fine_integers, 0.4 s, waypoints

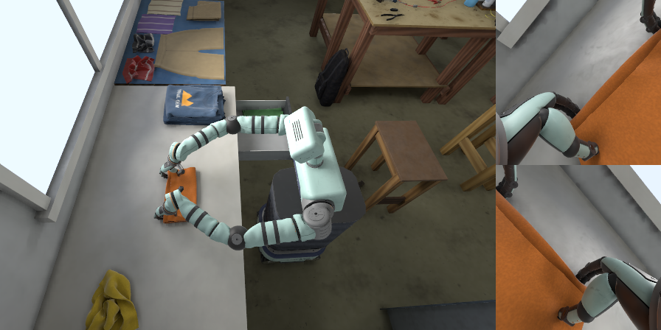R 726 -115 816, -16 0 -99, 99 2 -16, 48, tips 13 6 104, 17 66 105, 4 69 104. L 723 97 816, -16 0 -99, -99 -2 16, 49, tips 13 -7 104, 18 -67 105, 4 -69 105. Base. Camera 454 526 1932, -9 -53 -85, -100 7 6
72640,-11507,81578,-21161,-21554,1718,4847,1254,639,10415,1745,6622,10467,357,6869,10443,72335,9699,81624,21598,-21132,-1722,4897,1267,-662,10424,1754,-6694,10507,362,-6944,10476,0,0,0

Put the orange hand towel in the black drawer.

73851,-11389,80978,-20556,-20925,2916,3436,1255,1365,10415,1737,5862,10544,357,6151,10515,73532,9618,81224,20948,-20496,-2867,3411,1268,-1435,10425,1741,-5866,10478,363,-6137,10455,-28,26,5
